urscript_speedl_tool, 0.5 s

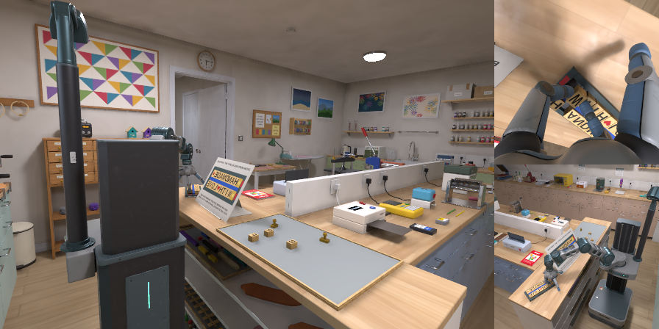R -364 367 1557, 9 100 2, -23 0 97, 21, tips 0 -20 157, 114 0 146, 0 20 157, -114 0 147. Base. Camera 417, 0 13 99, 100 -3 0

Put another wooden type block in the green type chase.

speedl(in_tool([-0.001, -0.023, 0.006, 0.00, 0.02, 0.00]), a=5)
rq_move(246)
set_thumb([0.000, 0.000, 0.000])
set_index([0.000, 0.000, 0.000])
set_middle([0.000, 0.000, 0.000])
set_ring([0.000, 0.000, 0.000])
set_base([0.000, 0.000, 0.000])
